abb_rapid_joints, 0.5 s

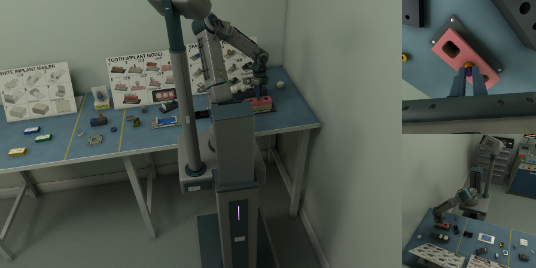R joints -13 42 -58 120 51 48 52, 425 -229 97, 1 1 -100, 78 -62 0, 11. Torso joints 580. Base. Camera -993 123 1032, 78 -1 -63, -9 -99 -10
MoveAbsJ [-12.7,41.8,-57.7,119.7,50.6,47.5,52.0], vmax, fine, tool0;
g_MoveTo 10.9;
Set_torso [579.7];
Set_base [0.0,0.0,0.0];

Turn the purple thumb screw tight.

MoveAbsJ [-18.7,50.0,-68.1,119.9,60.5,55.6,104.6], vmax, fine, tool0;
g_MoveTo 0.0;
Set_base [0.1,0.0,0.0];
